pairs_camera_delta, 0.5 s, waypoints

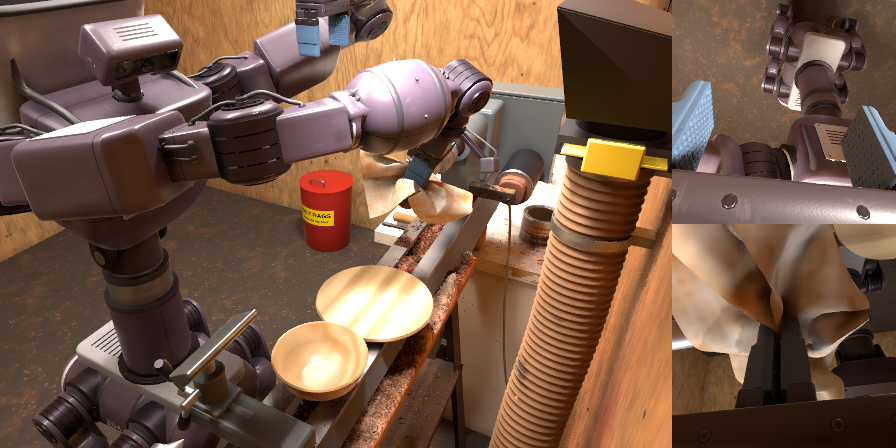R 144 -85 889, -30 72 62, -49 44 -75, 2. L -20 -323 899, 2 86 51, -48 45 -75, 94. Camera 605, -2 -86 -51

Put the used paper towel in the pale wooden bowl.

R: position x=-6 y=+5 z=+2 rotation rx=-7.0 ry=+6.2 rz=-10.3 grip=-2 | L: position x=-1 y=+1 z=-1 rotation rx=+0.1 ry=+0.0 rz=+0.0
